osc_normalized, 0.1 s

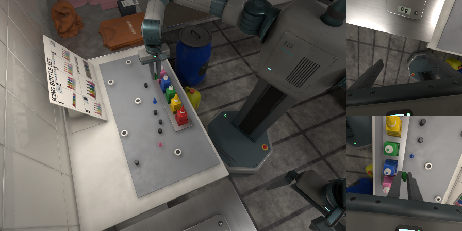R 451 -448 158, 1 -1 -100, 93 -36 1, 17. L 550 262 297, 0 0 -100, 0 -100 0, 128. Base. Camera 826 55 876, -35 -35 -87, -73 69 2

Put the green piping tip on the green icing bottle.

[-0.034, 0.102, 0.001, 0.000, 0.000, 0.000, 0.80, 0.000, 0.002, -0.001, 0.000, 0.000, 0.000, -1.00, 0.000, 0.000, 0.000]
